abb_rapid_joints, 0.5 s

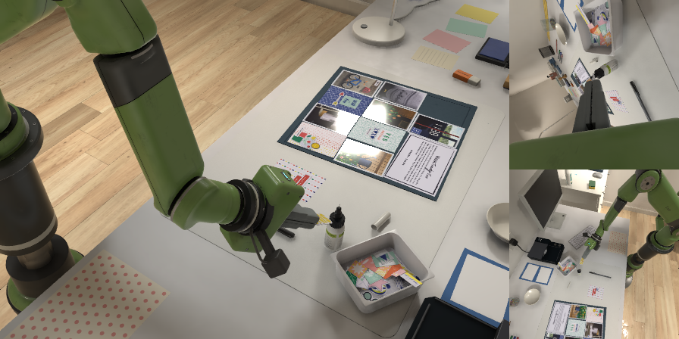R joints -5 52 113 96 53 -86, 453 202 126, 35 71 -61, -27 -55 -79, 0. Camera 649 -240 683, -41 60 -69, 83 56 0
MoveAbsJ [-5.4,51.6,113.5,96.1,53.3,-86.3], vmax, fine, tool0;
g_MoveTo 0.0;

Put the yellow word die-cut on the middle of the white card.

MoveAbsJ [-16.2,50.1,122.0,108.0,54.2,-95.8], vmax, fine, tool0;
